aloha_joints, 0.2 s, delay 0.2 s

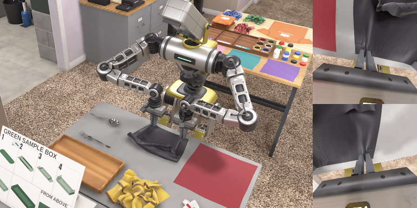R joints 68 30 -98 127 -117 86 -81, 272 -68 848, 0 0 -100, 0 -100 0, 7. L joints 63 40 -93 131 61 -89 92, 275 109 849, 0 0 -100, 0 -100 0, 7. Torso joints 431. Base. Camera 1433 566 1952, -71 -38 -59, -50 86 5
[1.104, 0.693, -1.619, 2.278, 1.068, -1.545, 1.603, 0.07, 1.193, 0.527, -1.714, 2.212, -2.035, 1.507, -1.421, 0.07, 0.431, 0.000, 0.000, 0.000]

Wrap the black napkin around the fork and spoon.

[1.193, 0.689, -1.522, 2.269, 1.220, -1.609, 1.568, 0.06, 1.281, 0.535, -1.625, 2.206, -1.893, 1.558, -1.465, 0.06, 0.431, 0.000, 0.000, 0.000]
